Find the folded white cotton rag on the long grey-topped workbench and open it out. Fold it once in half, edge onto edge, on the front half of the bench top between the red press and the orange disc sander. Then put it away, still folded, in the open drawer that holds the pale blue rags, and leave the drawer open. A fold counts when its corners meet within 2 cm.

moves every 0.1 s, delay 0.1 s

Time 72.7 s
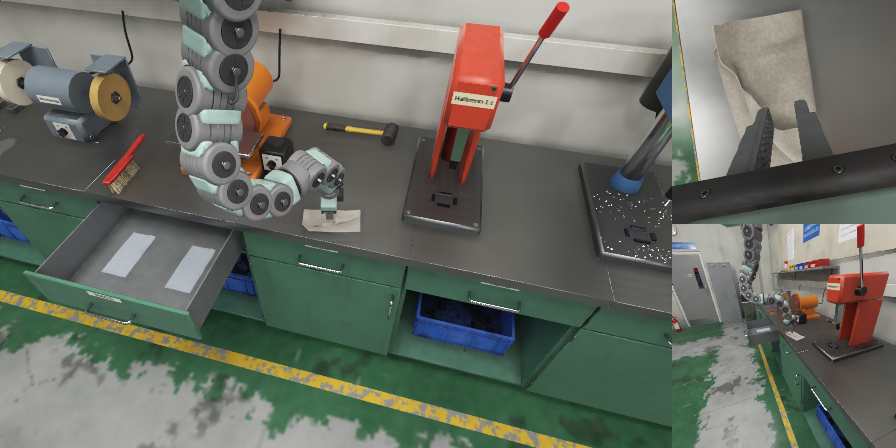C548 R496745490501598522500478598025e465664432

R501503514476500501483
R501509514482500501500
R500516510488500501500
R499518504494500500500
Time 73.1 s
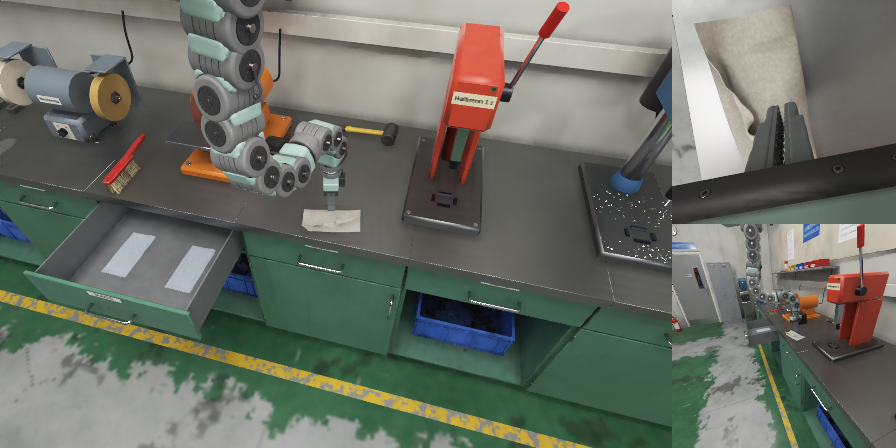C548 R496748496500600493501507600005e472665454

R498516502
R497510499
R499503501500500500500
hold
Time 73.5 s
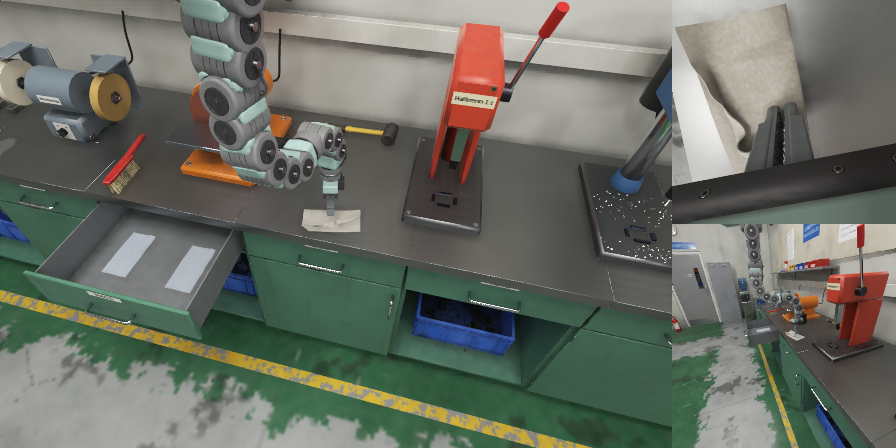C548 R496753496500599490501510599005e472666456

hold
hold
R501501500
hold
R500501500
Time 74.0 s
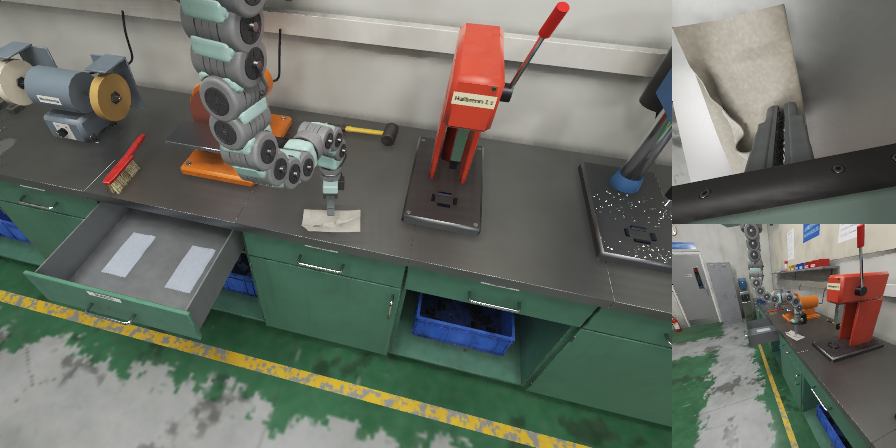C548 R496754496500599490501510599005e472666456

R500501500
R500502500
R500501500500500500512
R500501497
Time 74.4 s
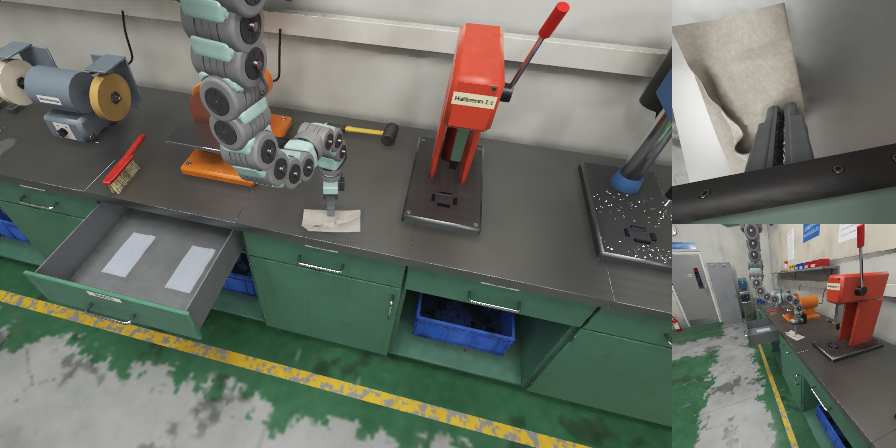C548 R496754496500599490501510599005e472667456

R501501494500500500525
R500502492501500500500
R500502492503500500529
R499502491503500500500
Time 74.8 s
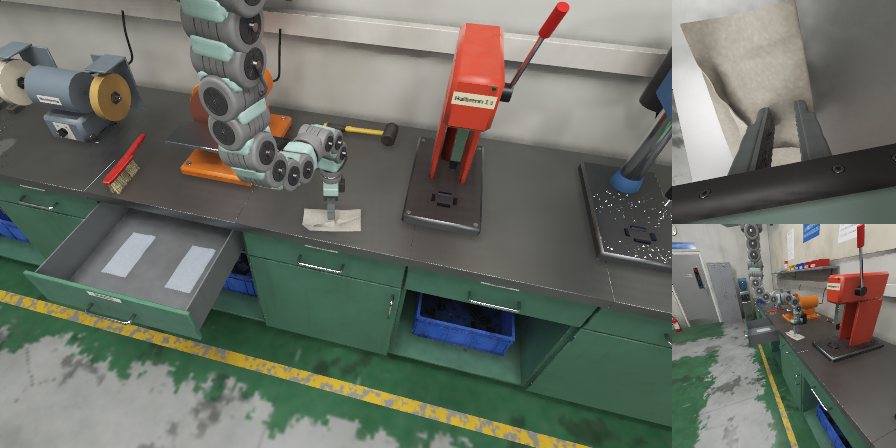C548 R496754495500600491501509600028e472667454

R499502490502500500524
R499502491502500500500
R500502491502500500519
R500501491
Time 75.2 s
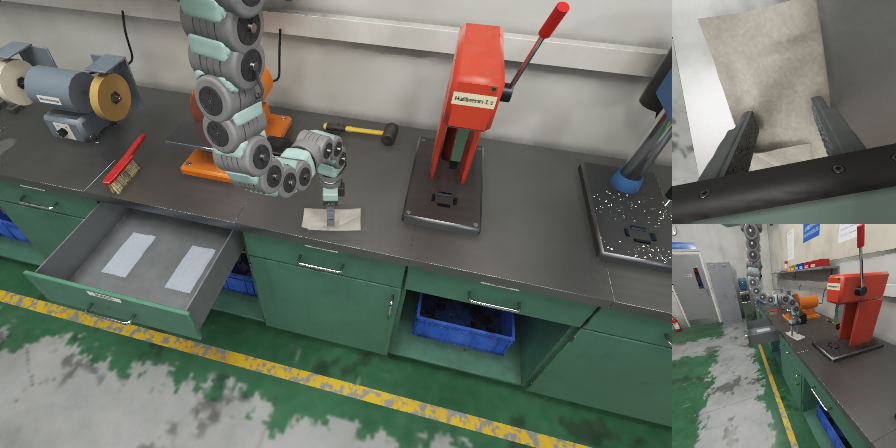C548 R496754491500600496501504600060e471667448

R500501492500500500517
R500501492500500500500
R499501492501500500517
R499502492
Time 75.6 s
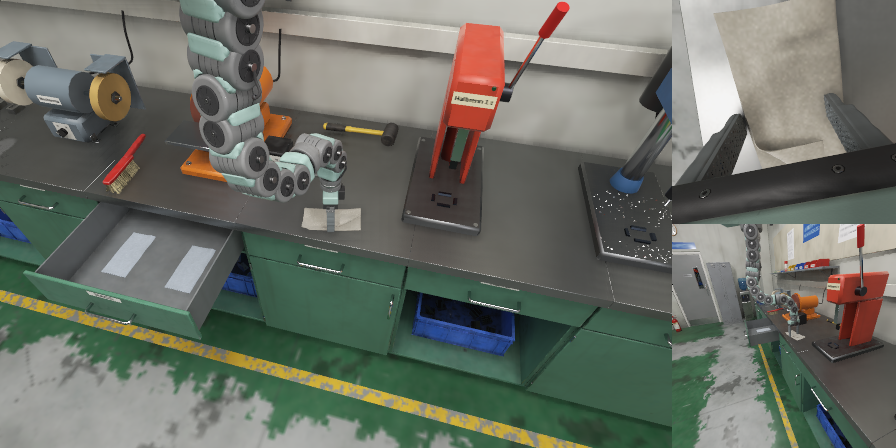C548 R496754488500600497501503600086e470667444

R500501493
R500501495
hold
hold
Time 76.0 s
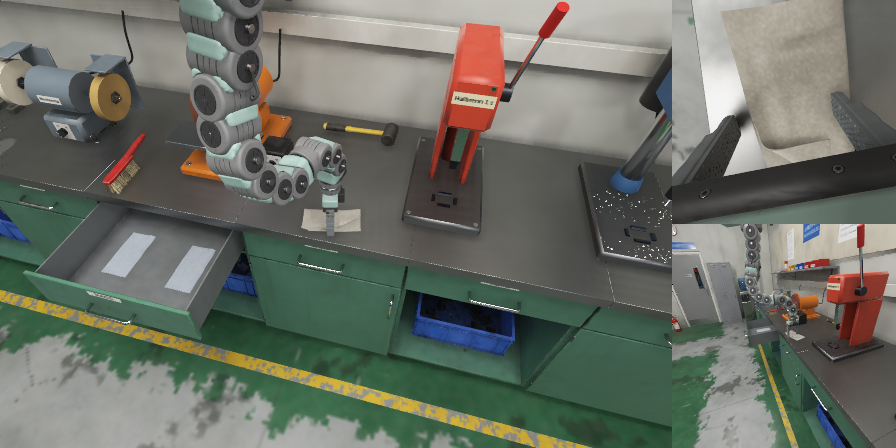C548 R496754485500600498501502600095e469667440

R501489501
R502478503499498500482
R504476507500491500500
R505479511501483501460
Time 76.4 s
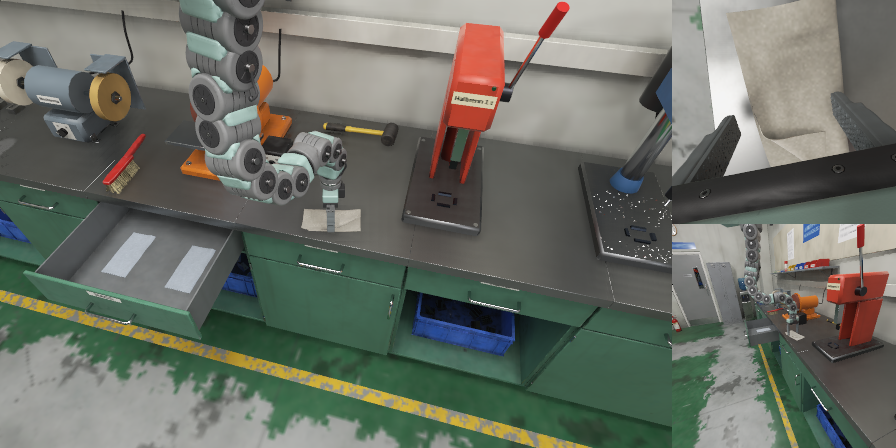C548 R496748486501600498498502600095e470665440

R507483516501478501500
R509485520501475500460
R510484521501475500500
R508485519501477501500
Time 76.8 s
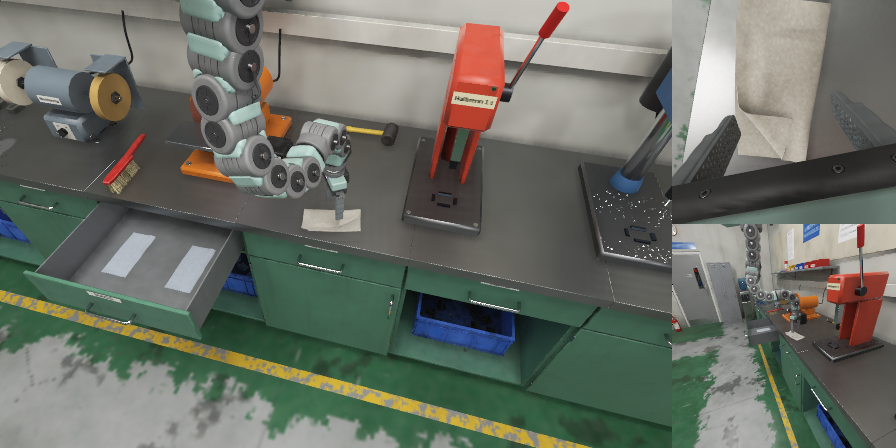C548 R500740495501600500461500592093e479660444

R504491511500485501460
R502497504500495500460
R500500500500500500460
R500500500500500500468
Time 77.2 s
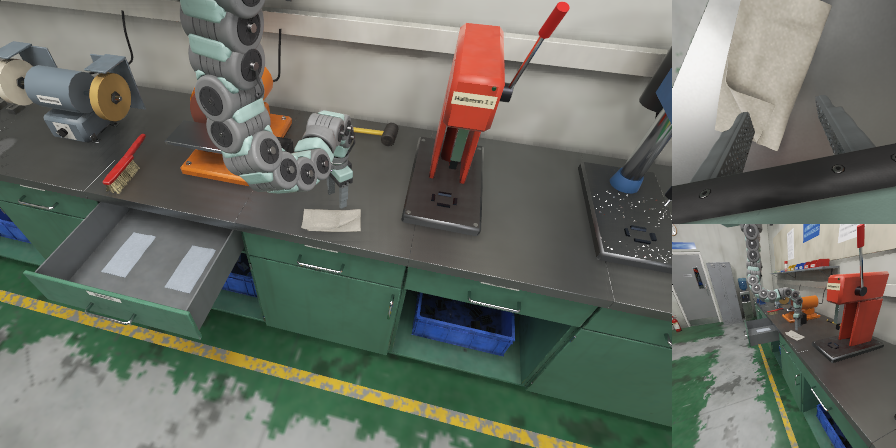C548 R501738497500600500450500586061e483659446

hold
hold
hold
hold
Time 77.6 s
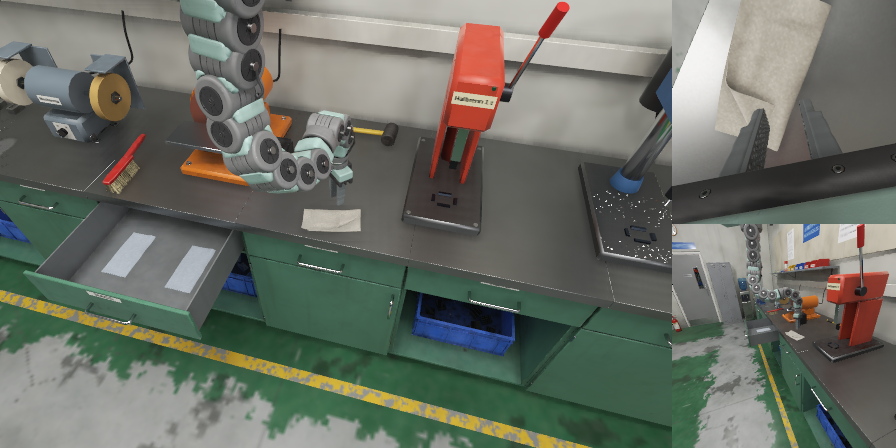C548 R501738497500600500449500586033e483659446

R502513503496494497474
R504525505491488494500
R502528505493490495500
R500525502
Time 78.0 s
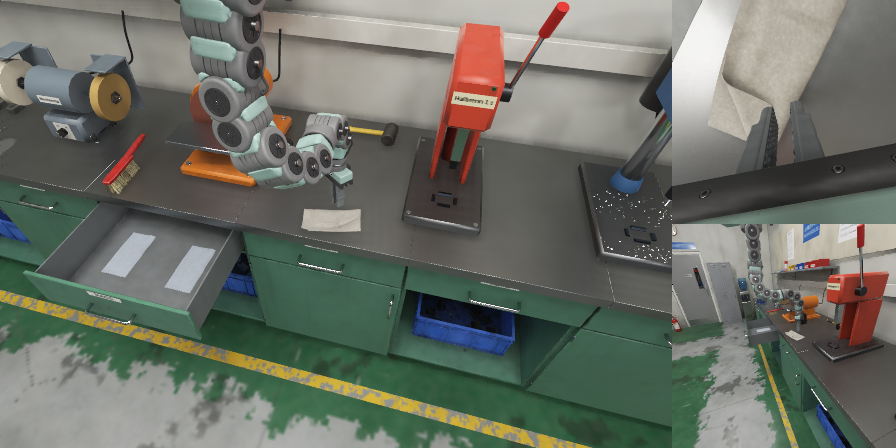C548 R502745499505600493441509580011e484660451

R500521499
R500516499
R500509500
hold
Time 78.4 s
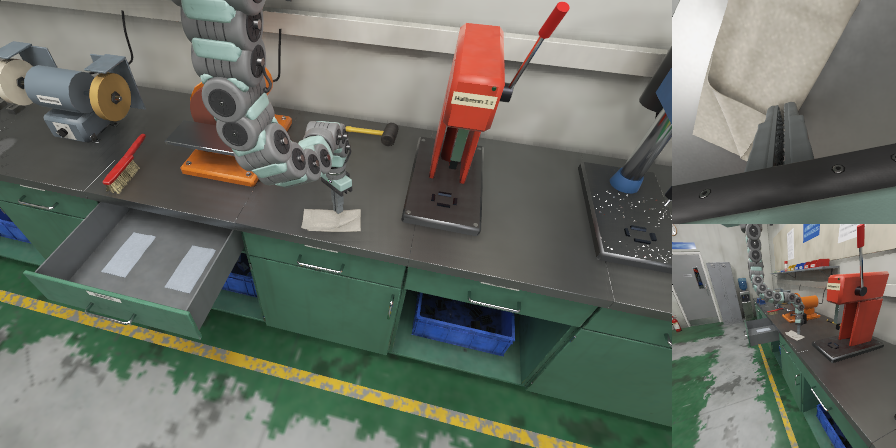C548 R502753499506599492440510579005e483663455

hold
R500500499500500500497
hold
hold
R500500500500500500509
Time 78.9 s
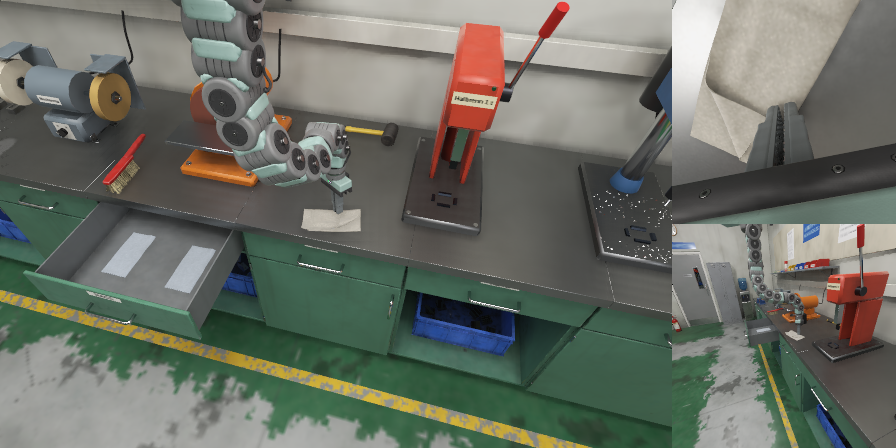C548 R502753499506599492440510579005e483663454

R500501500
hold
R500501500
R500502500
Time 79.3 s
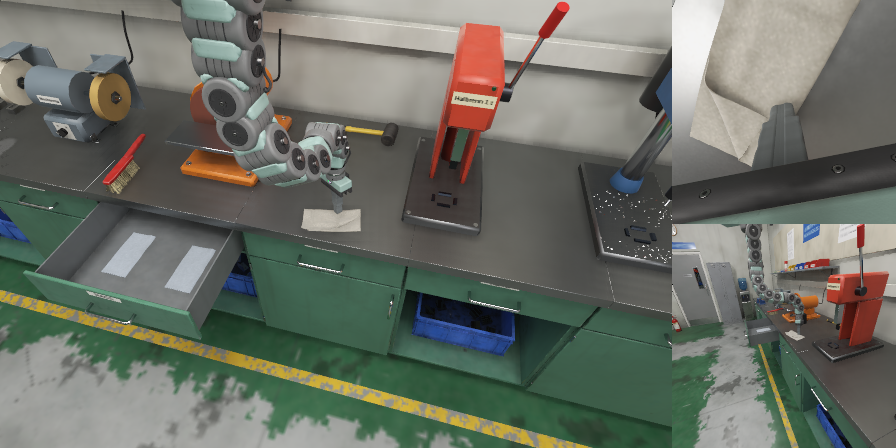C548 R502753499506599492440510579000e483663454

hold
R501501498500500500513
R504501496501500501500
R505502494502500501518
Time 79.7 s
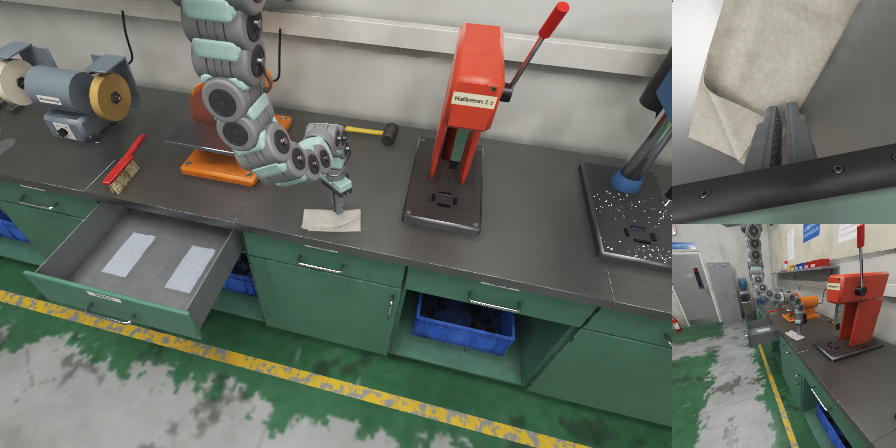C548 R502754499506599492440510579012e483663454

R505502493503500502500
R503502493503500502518
R504502493502500502500
R504502494501500501517
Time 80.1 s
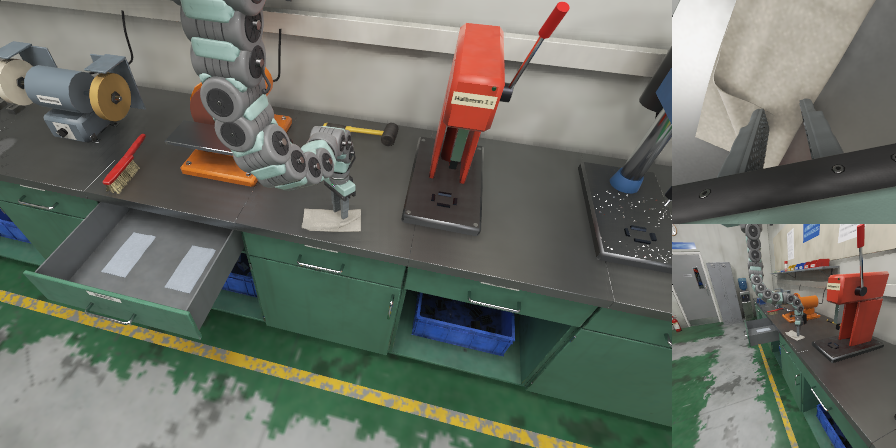C548 R505754496503600496440505580043e485663449

R505501494501500501500
R504501494501500500517
R504501494501500500500
R504501494501500500518
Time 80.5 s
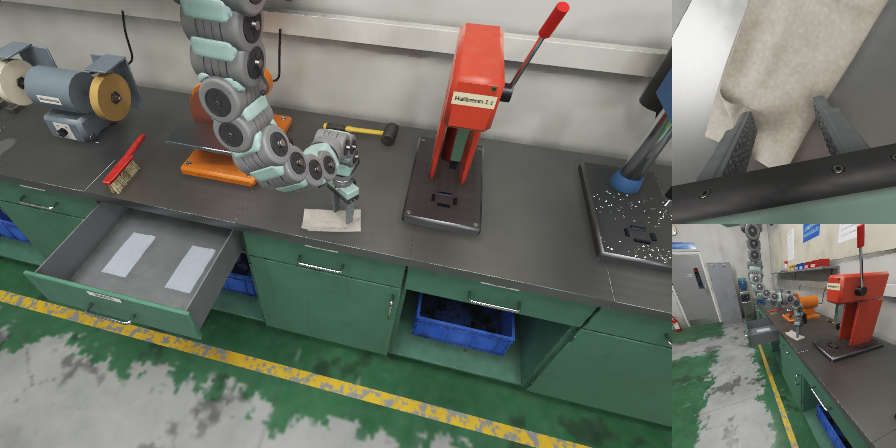C548 R506754494502600497440503580065e486662447

R505501494
R504501494500500500518
R504501494
R505501494500500500517
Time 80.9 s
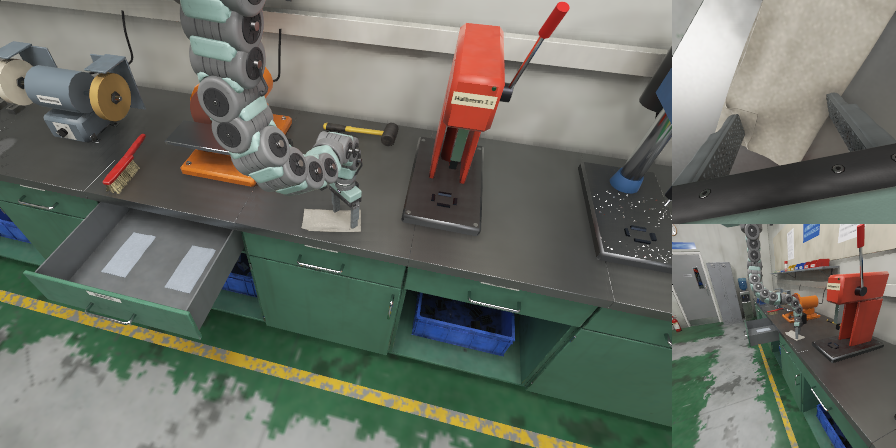C548 R508754491502600499440502580095e488662443

R505501494
R504501496500500500500
hold
hold
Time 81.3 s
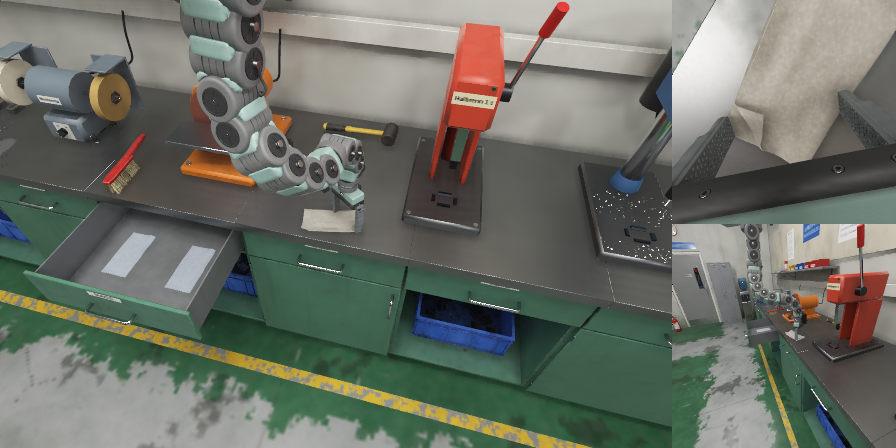C548 R510754489501600499439501580108e489661442

hold
hold
R501499499
R502498497
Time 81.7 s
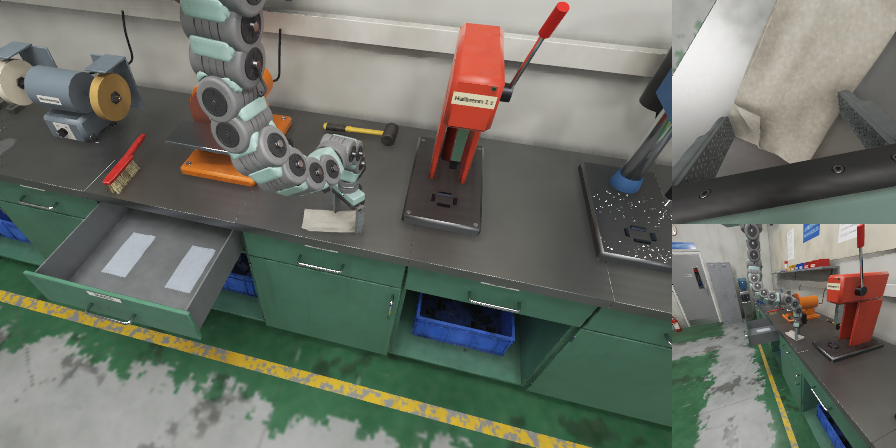C548 R510754488501600499439501580108e489661441

R505498493
R508498488
R510499486
R510497487
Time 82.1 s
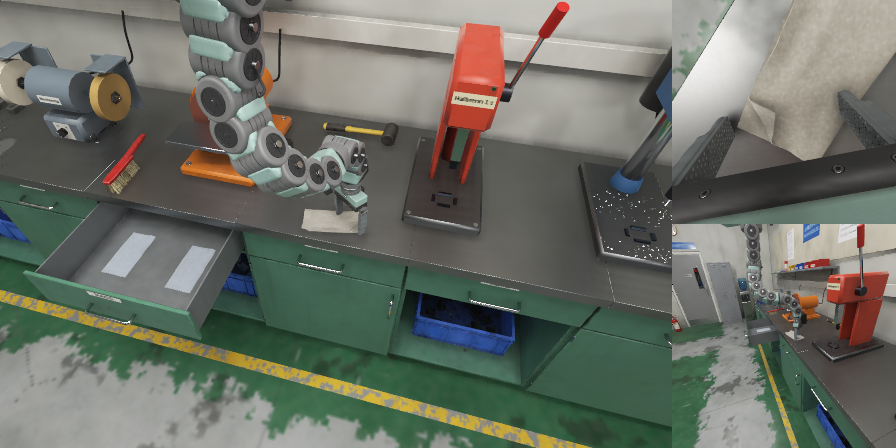C548 R513754484501600499439502580108e490660438

R507488491
R501479494500502500500
R496480498500511500500
R495486499500521500500
